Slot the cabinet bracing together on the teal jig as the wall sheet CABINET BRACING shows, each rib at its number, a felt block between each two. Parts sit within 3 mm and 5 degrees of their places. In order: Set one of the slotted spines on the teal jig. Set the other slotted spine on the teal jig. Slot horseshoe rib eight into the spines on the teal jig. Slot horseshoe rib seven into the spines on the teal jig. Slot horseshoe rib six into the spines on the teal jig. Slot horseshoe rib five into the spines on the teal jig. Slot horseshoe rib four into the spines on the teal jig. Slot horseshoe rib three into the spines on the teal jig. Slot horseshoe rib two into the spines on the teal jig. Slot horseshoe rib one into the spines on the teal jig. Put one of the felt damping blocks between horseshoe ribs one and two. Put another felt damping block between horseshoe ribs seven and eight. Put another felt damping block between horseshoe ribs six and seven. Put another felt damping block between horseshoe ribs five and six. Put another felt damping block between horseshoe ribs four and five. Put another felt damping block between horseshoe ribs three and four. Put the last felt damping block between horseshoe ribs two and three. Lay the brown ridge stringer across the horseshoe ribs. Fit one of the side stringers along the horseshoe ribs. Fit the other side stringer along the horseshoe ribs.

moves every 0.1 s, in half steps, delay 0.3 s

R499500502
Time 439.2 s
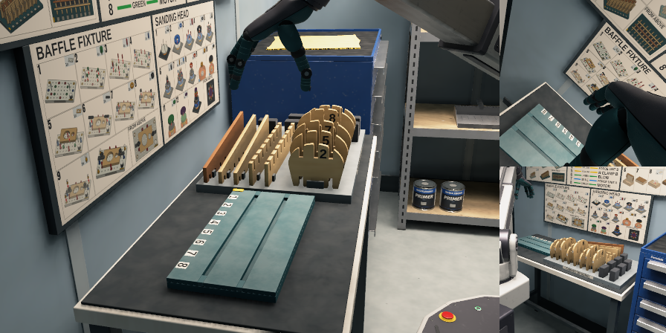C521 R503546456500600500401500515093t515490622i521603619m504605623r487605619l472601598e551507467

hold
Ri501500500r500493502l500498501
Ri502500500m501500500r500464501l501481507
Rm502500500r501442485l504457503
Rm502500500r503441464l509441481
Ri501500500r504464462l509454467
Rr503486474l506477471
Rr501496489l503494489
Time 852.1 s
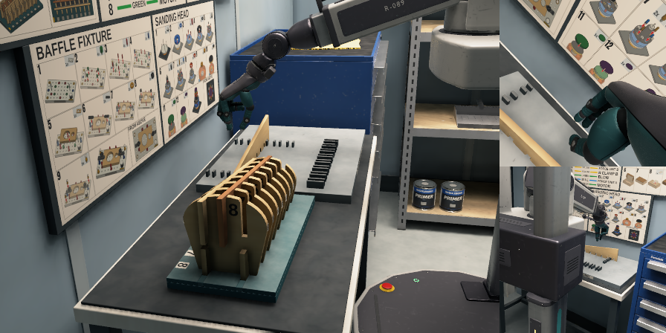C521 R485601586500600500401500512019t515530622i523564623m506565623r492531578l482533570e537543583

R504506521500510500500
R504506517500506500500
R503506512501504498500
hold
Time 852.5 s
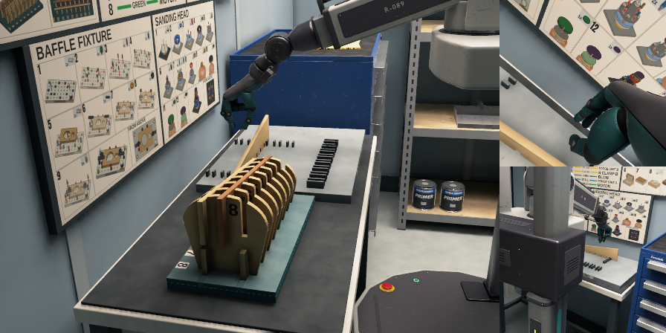C521 R486602591500600500403500523019t515530622i523564623m506565623r492531578l482533570e537544585

R501500503500500500500
R499500502
hold
hold
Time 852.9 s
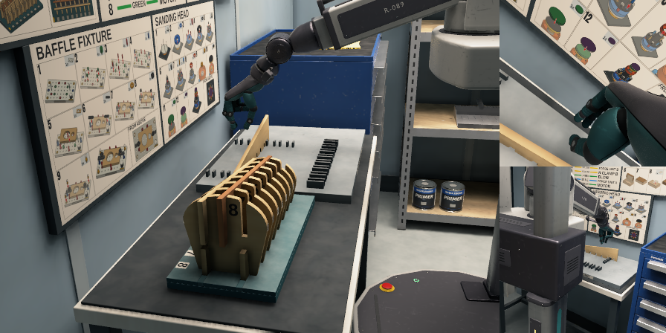C521 R487603593500600500403500526019t515530622i523564623m506565623r492531578l482533570e538544585

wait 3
R500502500
hold
hold
R497500501
B496500500
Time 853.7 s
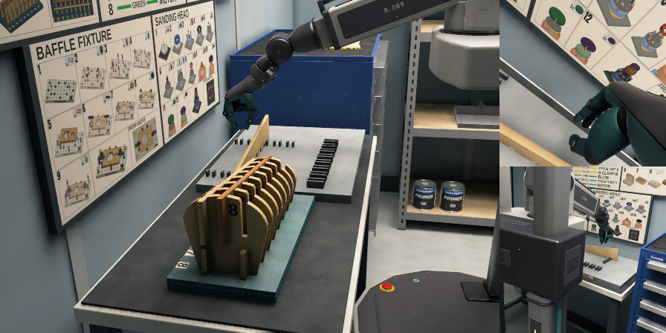C521 R487603593500600500403500526019t515530622i523564623m506565623r492531578l482533570e538545585

B485500500
B475500500
B474500500
B483500500
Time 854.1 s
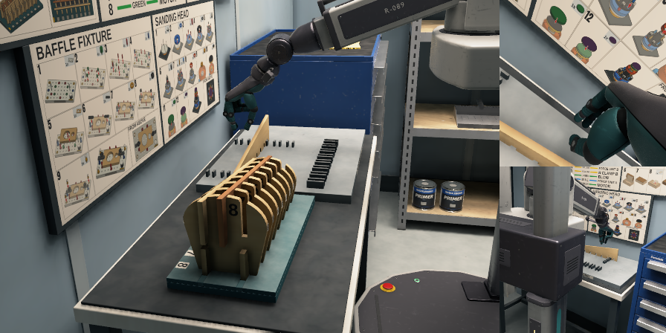C521 R489604593501600500403501526019t515530622i523564623m506565623r492531578l482533570e541545585

hold
hold
hold
hold
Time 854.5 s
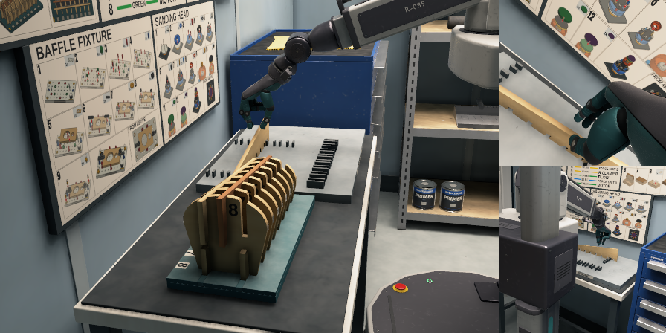C521 R498603591500600500403500526019t515530622i523564623m506565623r492531578l482533570e548545584

hold
hold
hold
R500506500
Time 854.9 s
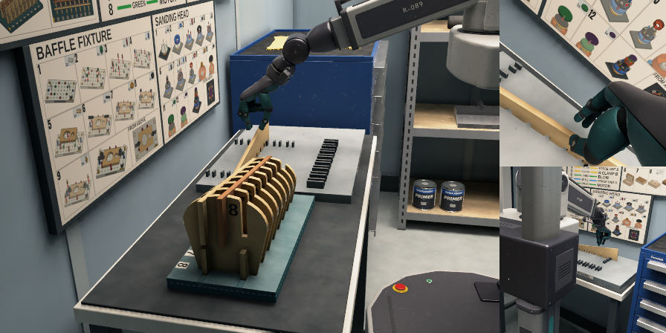C521 R497603591500600500403500526019t515530622i523564623m506565623r492531578l482533570e548545584

R501512498
R500518500
R500522500
R500522500
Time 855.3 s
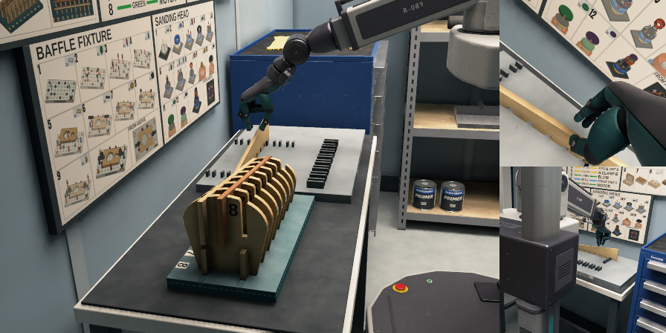C521 R498605591500600500403500526019t515530622i523564623m506565623r492531578l482533570e548546584

R501520503
R499514502
R499508502
R499504502
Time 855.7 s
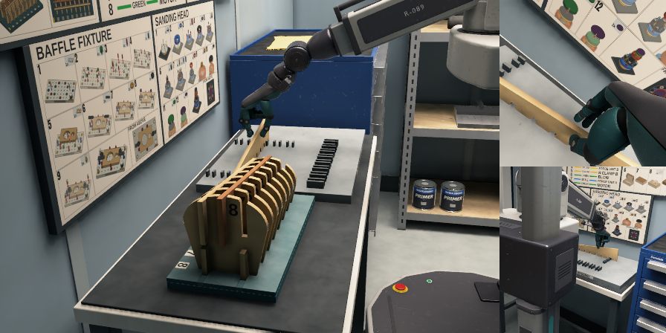C521 R498609591500600500403500526019t515530622i523564623m506565623r492531578l482533570e548549584

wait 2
R497502501t500504500i500495499m500496500
Rt500505500i500494499m500495500
R498502499t500505500m500495500
Rt500504500m500495500
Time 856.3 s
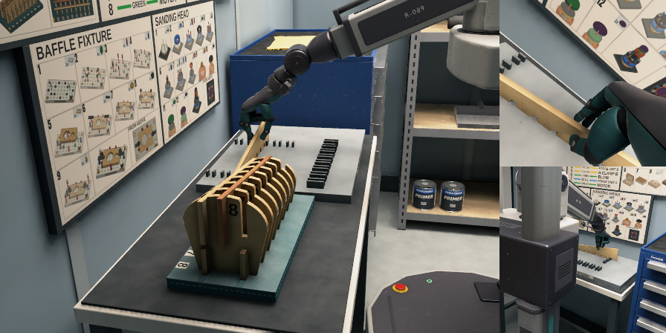C521 R498610591500600500403500526019t515531622i523564623m506564623r492531578l482533570e548550584

Rt500504500i500496499m500495500
Rt500499500m500495500
Ri500499500m500500499
Rt501510497i500499500m500496498r500500498
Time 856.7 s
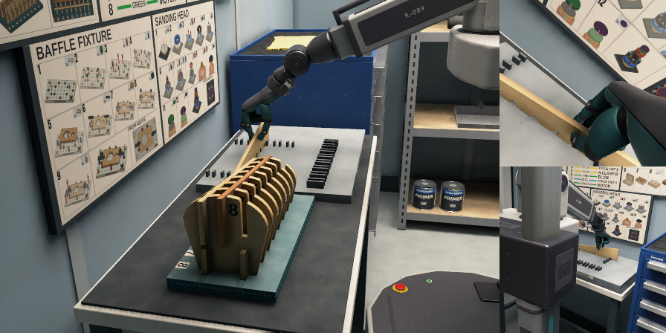C521 R498611591500600500403500526008t515536622i523558622m506558623r492531578l482533570e548551583

Rt502519493i499495499m500493497r500499496l501499497
Rt502523490i498490497m499490495
Rt502520491m499489495r500499496l502499496
R499496502t502521491i498490497m499488495r500499496l502500496
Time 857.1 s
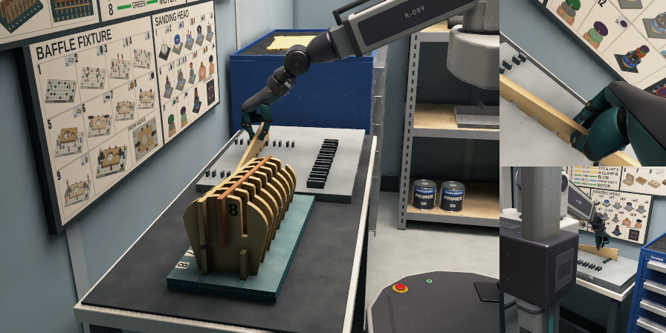C521 R498611591500600500403500526006t515537622i524557622m506557623r492531578l482533570e548551583

R499490502r500499496l502500496
R499484502r500499496l501499496
R499476502r500499496l500499496
R495468502m499489494r500499496l500499496
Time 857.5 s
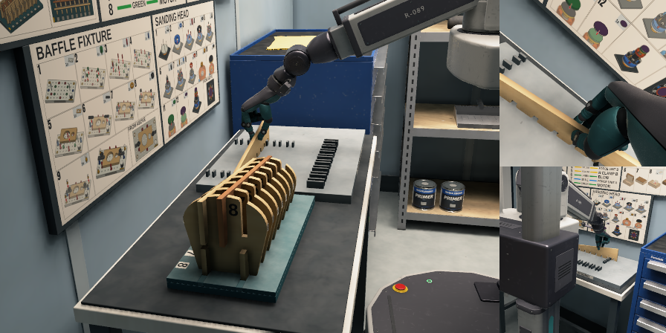C521 R498610591500600500403500526004t515537622i523556621m506556623r492530573l483532564e548550584

R489464500r500499496
R484464497r500499496l500500498
R482462497
R482460497r500500497l500501499
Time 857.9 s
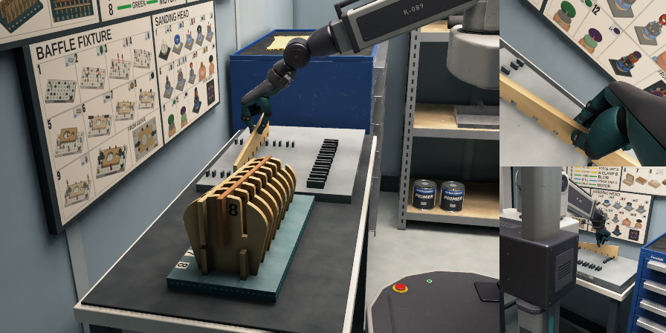C521 R497604591500600500403500526004t515537622i523556621m507556623r492529568l483530559e548544583

R484462497
R481462499
R482464497r500501498
R486468496
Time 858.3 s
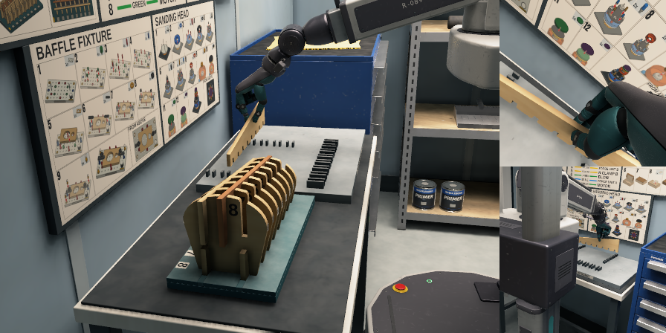C521 R494595590500600500403500526004t515537622i523556621m507556623r492528565l483531557e544538583

R488476497
R492486499
hold
hold
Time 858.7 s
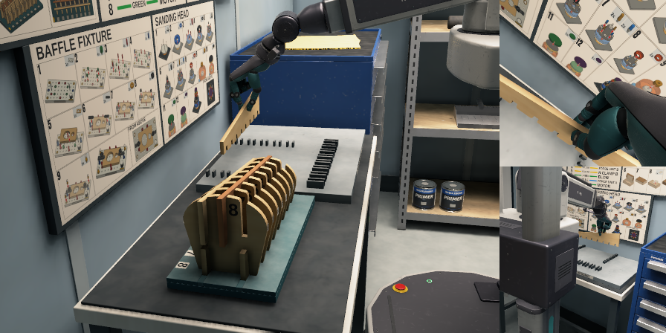C521 R490588589500600500403500526004t515537622i523556621m507556623r492529564l483531556e542532582

hold
R500498500500498500500
R502496496500494500500
R499494491500490500500
R498492488500486500500
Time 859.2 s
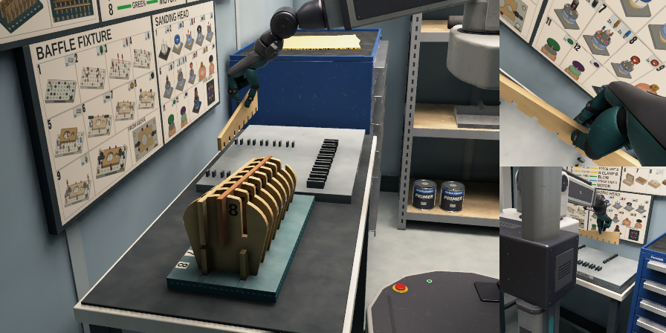C521 R490587589500600500403500526004t515537622i523556621m507556623r492529564l483531556e542532582

R498492484498480499500
R498490480498476499500
R497488475500472500500
R497488471500468500500
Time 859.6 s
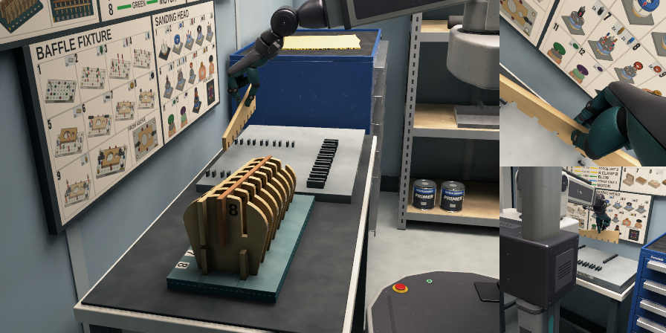C521 R490586586500600500401500517004t515537622i523556621m507556623r492529564l483531556e542530582

R495488470498468499500
R495486472498468499500
R496484472498466499500
R496486472498466499500
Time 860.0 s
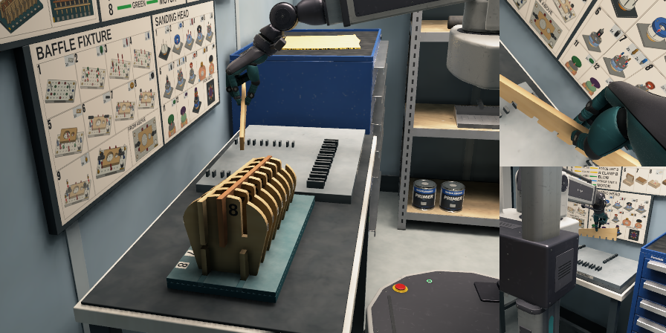C521 R490583580500600501400500494004t515537622i523556621m507556623r492529564l483531556e541528582

R496488468497468501500
R496488464499468502500
R499490461500468500500
R500490459498468499500
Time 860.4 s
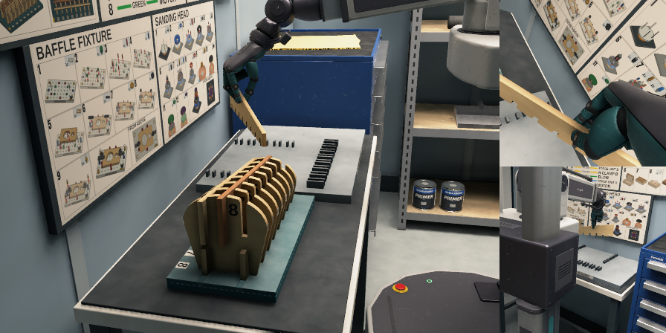C521 R489580574500600501405501469004t515537622i523556621m507556623r492529564l483531556e538526582

R496490457498466499500
R496492457498466499500
R497494455500468500500
R496496457500468500500
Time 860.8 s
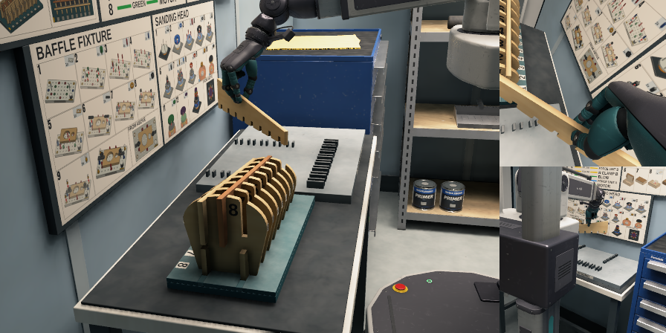C521 R489578564500600501415500447004t515537622i523556621m507556623r492529564l483531556e534524579

R496494457498468499500
R497492460498468499500t503522490
R498492458498468499500
R497492455498468499500
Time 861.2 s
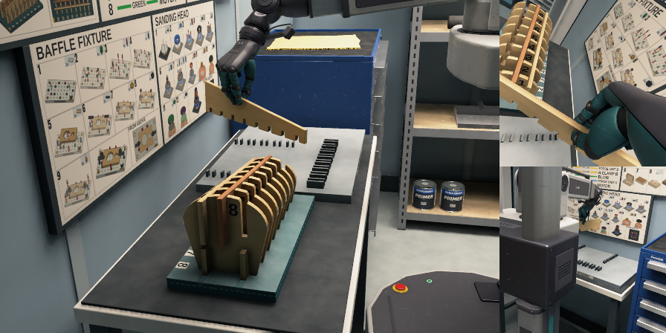C521 R488576554499600501432500427004t515537622i523556621m507556623r492529564l483531556e529523574

R499492456500468500500
R502494453500466500500
R502494455498466499500
R499494456498468499500
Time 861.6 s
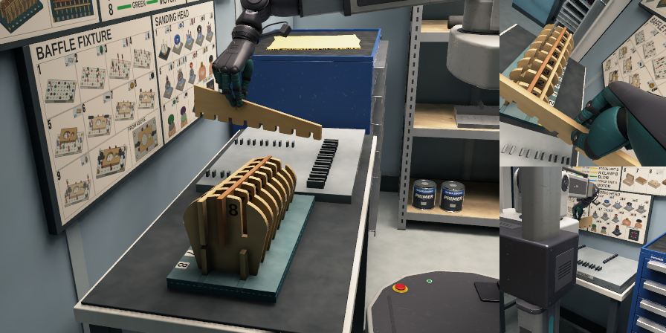C521 R488575544499600501452500412004t515537622i523556621m507556623r492529564l483531556e523522568

R498494458498468499500
R498492458498468499500
R498492458500468500500
R500492459500468500500
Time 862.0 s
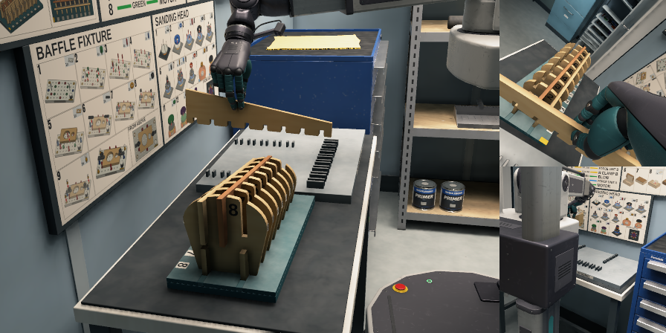C521 R489574533499600501476500403004t515537622i523556621m507556623r492529564l483531556e516521561

R503494456498468499500
R507496453498466499500
R509496452500466500500
R510496450500468500500
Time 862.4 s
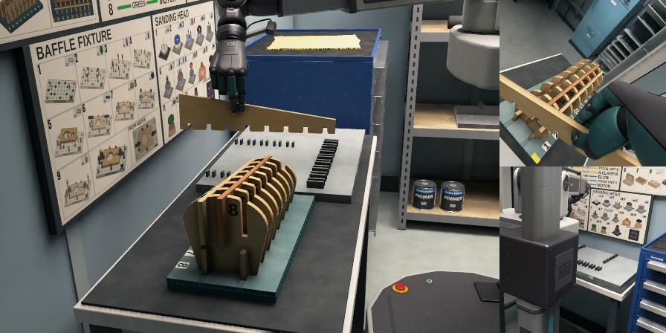C521 R489572524498600500501500400004t515537622i523556621m507556623r492529564l483531556e509520553

R512498451498468499500
R512500451498468499500
R513500449500468500500
R513500449500468500500
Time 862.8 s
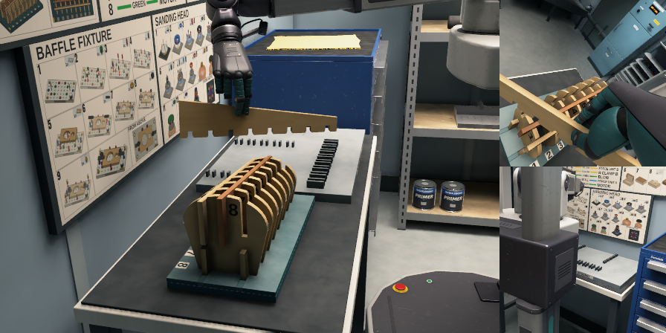C521 R491571512498600500526501404004t515537622i523556621m507556623r492529564l483531556e505520541

R511500448498468499500
R509498447499468497500
R508500449501468498500
R511502448500468500500
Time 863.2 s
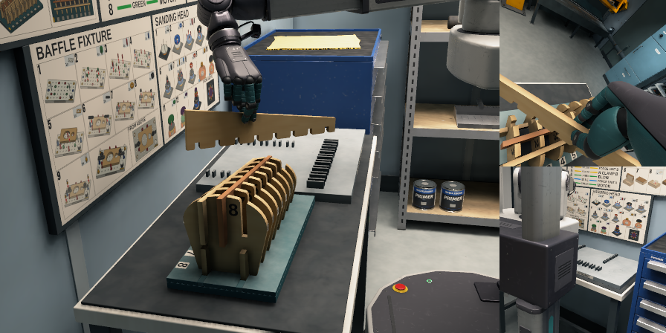C521 R494572500498600500550501413004t515537622i523556621m507556623r492529564l483531556e501520528

R513502449498468499500
R512500451498468499500
R511500448500468500500
R510498446500466500500
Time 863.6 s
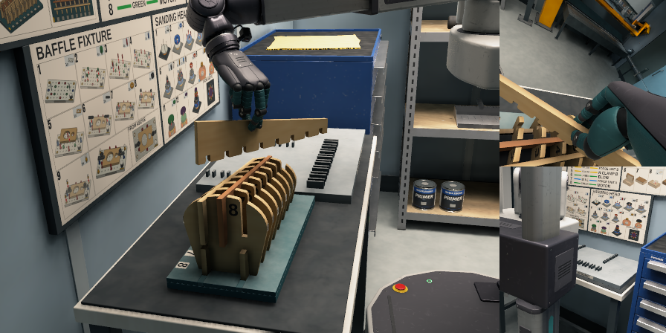C521 R497572488499600499570501428004t515537622i523556621m507556623r492529564l483531556e498520513

R509498454498468499500
R503500467498472499500
R501500477500476500500
R500500485501480498500
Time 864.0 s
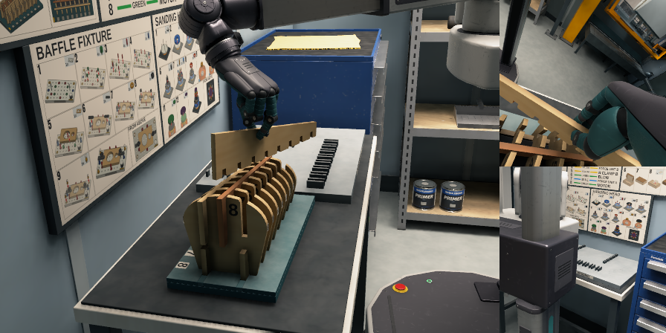C521 R499572476499600499586500448004t515537622i523556621m507556623r492529564l483531556e496520498

R498500488501482498500
R495502491500484500500
R496502494500488500500
R499502497500492500500
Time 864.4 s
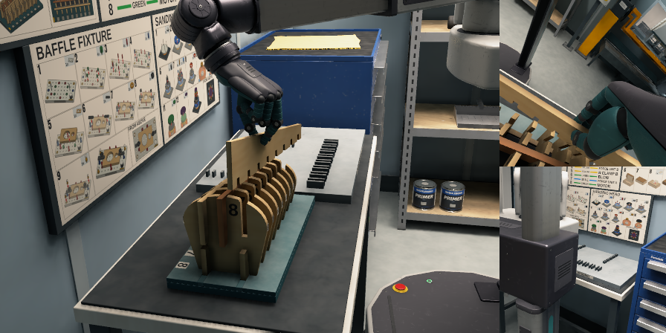C521 R500573471500600499594500465004t515537622i523556621m507556623r492529564l483531556e494521489

R502506501
R502508501500498500500t503522490i499492497
hold
R499500502
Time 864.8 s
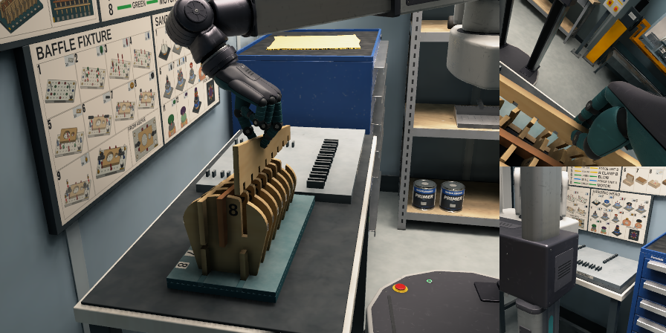C521 R499573469500600499596500473004t515537622i523556621m507556623r492529564l483531556e494522487

hold
hold
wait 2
R500498504
hold
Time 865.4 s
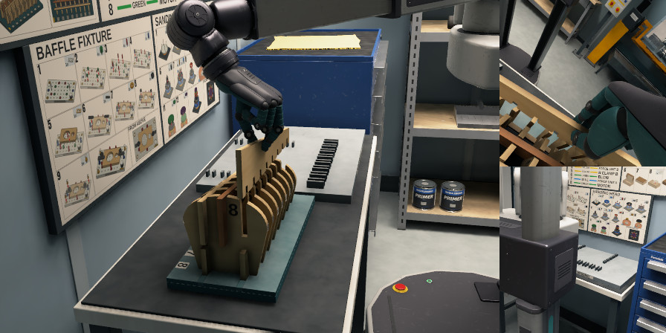C521 R500575469500600499596500473004t516537622i524556621m507556623r492529564l483531556e494523486

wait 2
R498500499
R498504499499500502500
R497508501499498502500
R497508501499498502500
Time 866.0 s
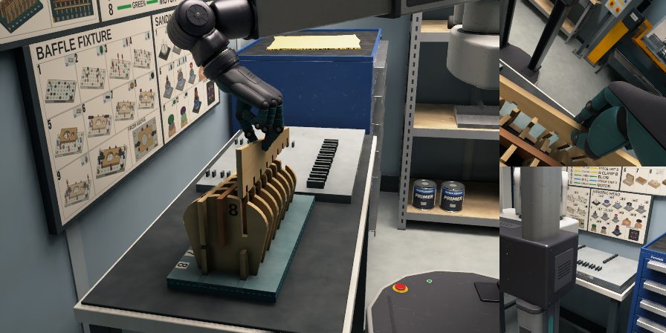C521 R500575470500600499596500473004t516537622i524556621m507556623r492529564l483531556e494523487

R497508501
R498510504
R498510504
R499508502
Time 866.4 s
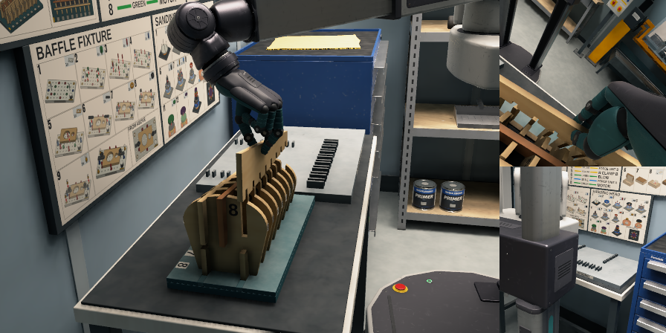C521 R499577469498600498597501474004t516537622i524556621m507556623r492529564l483531556e494524486

R499506502
R498504504
R498502504
hold
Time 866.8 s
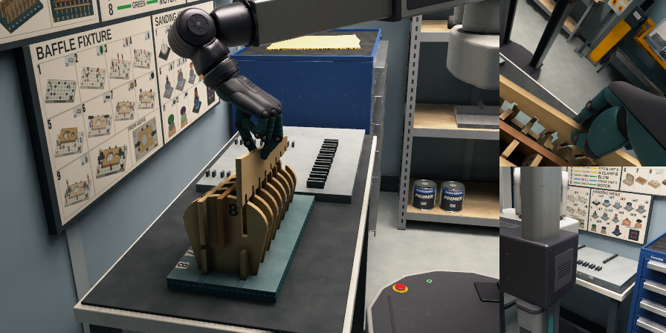C521 R499579469498600498597501474004t516537622i524556621m507556623r492529564l483531556e494526486

hold
R499500502
R502504501
R502506501502500501500
R499506502
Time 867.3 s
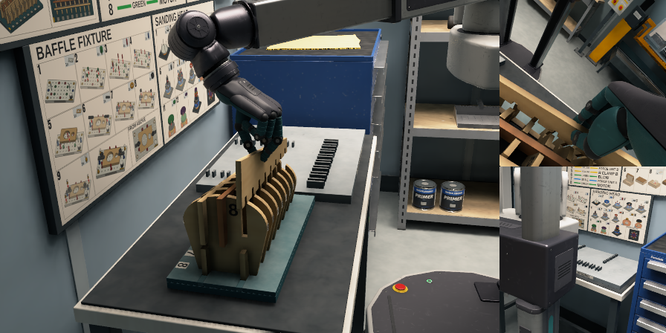C521 R499579470498600498597501474004t516537622i524556621m507556623r492529564l483531556e494527487

R499508502501500498500
R499508502501500498500
R499508502
R499508502502500501500
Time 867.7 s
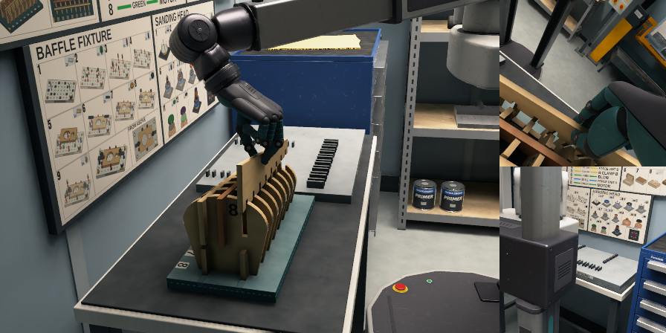C521 R499581469498600499597502474004t516537622i524556621m507556623r492529564l483531556e494528486

R497508501
R498506499
R500506500501500498500
R499506502
